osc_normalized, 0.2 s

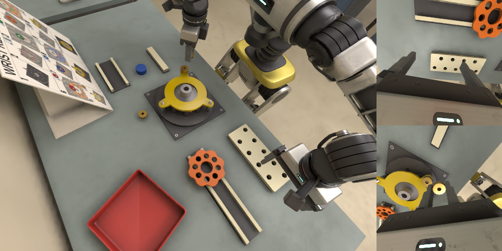R 283 -44 121, 1 0 -100, -66 -75 -1, 29. L 269 435 116, 0 0 -100, 0 -100 0, 110. Base. Camera 547 384 566, -27 -37 -89, -89 45 8

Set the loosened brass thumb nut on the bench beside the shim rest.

[-0.015, -0.234, -0.063, -0.002, 0.011, -0.578, 1.00, 0.000, 0.000, 0.000, 0.000, 0.000, 0.000, -1.00, 0.000, 0.000, 0.000]
